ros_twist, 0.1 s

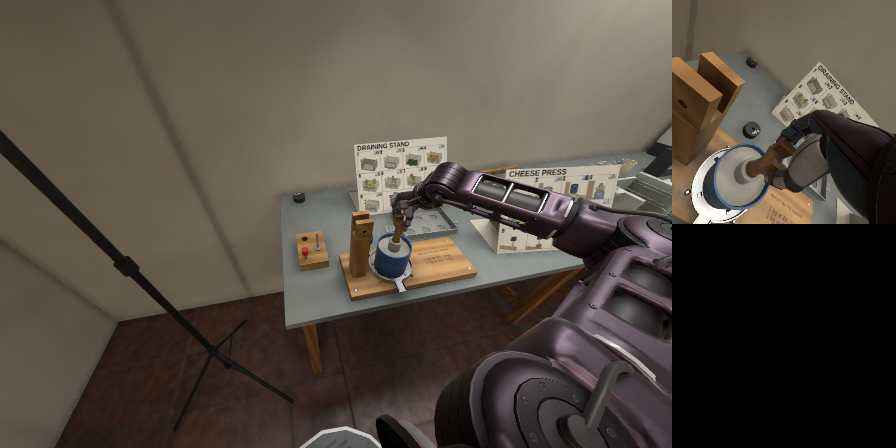R 436 -434 230, 1 0 -100, 95 -31 1, 34, tips 13 14 104, 20 61 105, 6 60 105, -9 36 47, -18 35 43. Base. Head -30 42. Camera 122 -45 637, 64 -37 -67, -50 -87 0

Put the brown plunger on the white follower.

twist: {linear: {x: 0.000, y: 0.000, z: 0.000}, angular: {x: 0.00, y: 0.00, z: 0.00}}
gripper: {position: 0.041}
thumb: {thumb_x: -0.004, thumb_y: -0.033, thumb_z: 0.000}
index: {index_x: 0.001, index_y: 0.034, index_z: -0.001}
middle: {middle_x: 0.000, middle_y: 0.025, middle_z: 0.001}
ring: {ring_x: 0.000, ring_y: 0.000, ring_z: 0.000}
little: {little_x: 0.000, little_y: 0.000, little_z: 0.000}
cmd_vel: {linear: {x: 0.000, y: 0.000}, angular: {z: 0.00}}
head: {pan: 0.00, tilt: 0.00}
